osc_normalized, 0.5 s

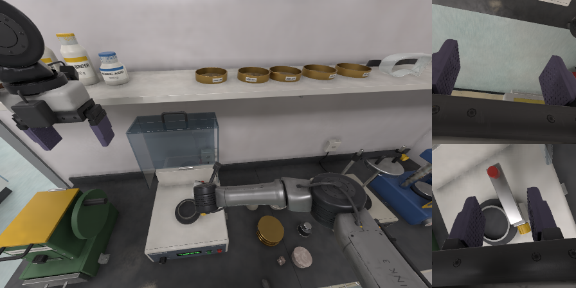R 619 -8 1184, 69 0 -73, -23 -95 -22, 51. L 517 235 1547, 0 0 -100, 0 -100 0, 94. Base. Camera 244 -9 1740, 76 -8 -65, -11 -99 0

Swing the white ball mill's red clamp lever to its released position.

[-0.590, -0.091, 0.181, 0.005, 0.008, -0.009, -1.00, 0.000, 0.000, 0.000, 0.000, 0.000, 0.000, -1.00, 0.000, 0.000, 0.000]
